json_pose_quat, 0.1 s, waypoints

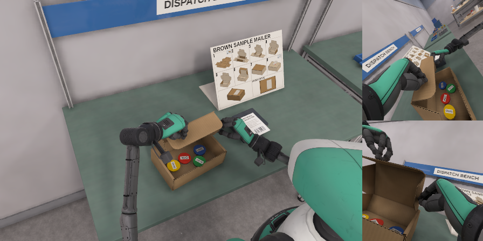R 508 -149 1012, 71 54 -45, 53 0 85, 0, tips 14 46 123, 20 52 126, 5 50 125, -12 51 122, -28 53 109. L 487 36 1110, 8 -43 -90, -16 88 -44, 0, tips 12 -50 121, 20 -46 124, 4 -54 126, -13 -51 122, -28 -53 109. Base. Camera 31 397 1834, 53 -41 -74, -55 -84 7
{"right": {"position": [0.508, -0.149, 1.012], "rotation": [0.154, 0.496, 0.692, 0.502], "gripper": 0.000, "thumb": [0.014, 0.046, 0.123], "index": [0.020, 0.052, 0.126], "middle": [0.005, 0.050, 0.125], "ring": [-0.012, 0.051, 0.122], "little": [-0.028, 0.053, 0.109]}, "left": {"position": [0.487, 0.036, 1.110], "rotation": [0.023, -0.088, 0.970, -0.224], "gripper": 0.000, "thumb": [0.012, -0.050, 0.121], "index": [0.020, -0.046, 0.124], "middle": [0.004, -0.054, 0.126], "ring": [-0.013, -0.051, 0.122], "little": [-0.028, -0.053, 0.109]}, "base": [0.000, 0.000, 0.000]}

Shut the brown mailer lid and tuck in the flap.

{"right": {"position": [0.505, -0.150, 1.006], "rotation": [0.155, 0.492, 0.694, 0.502], "thumb": [0.017, 0.064, 0.114], "index": [0.020, 0.038, 0.120], "middle": [0.005, 0.044, 0.122]}, "left": {"position": [0.478, 0.036, 1.101], "rotation": [0.020, -0.088, 0.970, -0.224], "thumb": [0.018, -0.070, 0.111], "index": [0.019, -0.036, 0.119], "middle": [0.005, -0.043, 0.121], "ring": [-0.013, -0.052, 0.122], "little": [-0.028, -0.053, 0.110]}, "base": [0.000, 0.000, 0.001]}
